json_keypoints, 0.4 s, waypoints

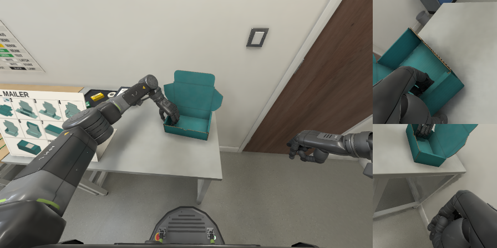R 298 -369 986, 0 0 -100, 82 58 0, 0, tips 21 44 81, 17 48 124, 6 44 74, -10 40 67, -22 39 60. L 562 103 875, 2 6 -100, 40 91 6, 38, tips 15 -20 124, 21 -73 125, 4 -73 125, -12 -73 121, -28 -75 109. Base. Camera 91 -1 1383, 67 1 -75, 1 -100 0
{"right": {"points": [298.0, -369.6, 1105.7, 289.6, -374.9, 985.7, 306.0, -363.4, 985.7], "thumb": [21.3, 44.0, 80.8], "index": [17.2, 47.7, 124.4], "middle": [5.9, 43.8, 74.5], "ring": [-10.1, 40.0, 66.6], "little": [-22.4, 39.0, 59.9]}, "left": {"points": [559.8, 96.6, 994.7, 573.9, 129.8, 876.7, 550.8, 76.9, 873.2], "thumb": [15.1, -20.1, 124.1], "index": [20.7, -72.9, 125.4], "middle": [4.2, -73.1, 124.8], "ring": [-12.0, -73.3, 121.2], "little": [-27.7, -75.4, 109.1]}, "base": [0.0, 0.0, 0.000]}

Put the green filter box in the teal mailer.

{"right": {"points": [298.0, -369.7, 1105.7, 289.6, -375.0, 985.7, 306.0, -363.5, 985.7], "thumb": [21.3, 44.1, 80.8], "index": [17.5, 46.7, 123.8], "middle": [5.6, 44.4, 74.8], "ring": [-10.1, 40.0, 66.5], "little": [-21.7, 38.9, 60.5]}, "left": {"points": [547.5, 100.5, 1061.9, 561.5, 132.9, 943.6, 538.8, 79.8, 940.5], "thumb": [15.4, -20.5, 124.1], "index": [20.6, -72.9, 125.4], "middle": [4.3, -73.2, 124.8], "ring": [-11.9, -72.6, 121.3], "little": [-27.8, -74.8, 109.2]}}
